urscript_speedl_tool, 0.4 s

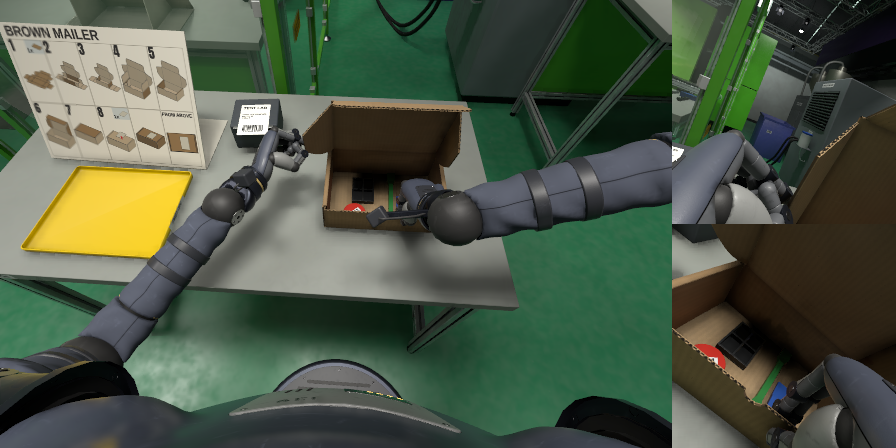R 143 521 341, 0 100 10, -2 -10 99, 0, tips 16 38 123, 23 50 125, 6 49 124, -10 43 56, -22 42 51. L -50 446 471, 88 30 38, 24 42 -88, 0, tips 21 -44 81, 17 -48 124, 6 -44 74, -10 -40 66, -22 -39 60. Camera 1386, 0 85 53, 100 0 0

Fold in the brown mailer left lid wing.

speedl(in_tool([0.000, 0.000, 0.000, 0.00, 0.00, 0.00]), a=5) # right
rq_move(255) # right
set_thumb([0.000, 0.000, 0.000]) # right
set_index([0.000, 0.000, 0.000]) # right
set_middle([0.000, 0.000, 0.000]) # right
set_ring([0.000, 0.000, 0.000]) # right
set_little([0.000, 0.000, 0.000]) # right
speedl(in_tool([-0.005, 0.008, -0.019, -0.10, 0.10, 0.08]), a=5) # left
rq_move(255) # left
set_thumb([0.002, 0.000, 0.002]) # left
set_index([0.000, 0.000, 0.000]) # left
set_middle([0.000, 0.000, 0.000]) # left
set_ring([0.000, 0.000, 0.000]) # left
set_little([0.000, 0.000, 0.000]) # left
